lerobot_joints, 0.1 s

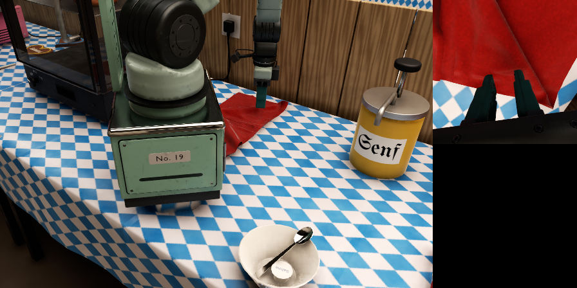R joints -39 53 13 112 -33 19 96, 285 303 52, 0 0 -100, 30 95 0, 28. Camera -2 -694 573, 12 82 -55, 99 -14 0
{"j1.pos": -39.1, "j2.pos": 52.9, "j3.pos": 12.7, "j4.pos": 111.8, "j5.pos": -33.2, "j6.pos": 18.6, "j7.pos": 96.2, "grip.pos": 29}

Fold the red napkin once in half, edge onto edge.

{"j1.pos": -41.5, "j2.pos": 50.5, "j3.pos": 9.9, "j4.pos": 115.9, "j5.pos": -29.1, "j6.pos": 16.0, "j7.pos": 103.0, "grip.pos": 29}
